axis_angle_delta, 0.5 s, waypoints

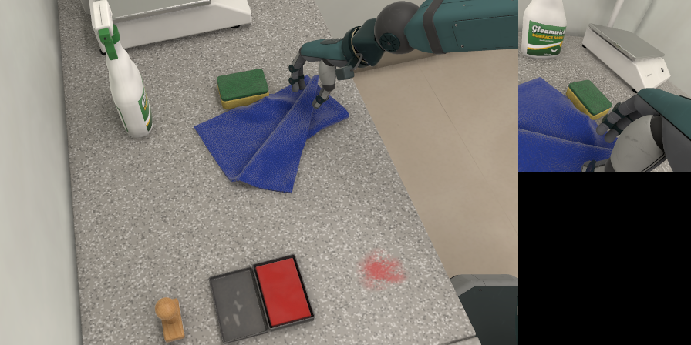R 623 1 75, 12 24 -96, 93 -38 2, 37, tips 15 21 125, 21 73 125, 4 73 125. Camera 335 609 823, 31 -46 -83, -86 -51 -4

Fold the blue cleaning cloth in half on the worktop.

position: -4.8 16.1 -0.1; rotation: -0.15 -0.06 0.99 21.1; gripper: 3.6; thumb: 0.0 0.0 0.0; index: 0.0 0.0 0.0; middle: 0.0 0.0 0.0
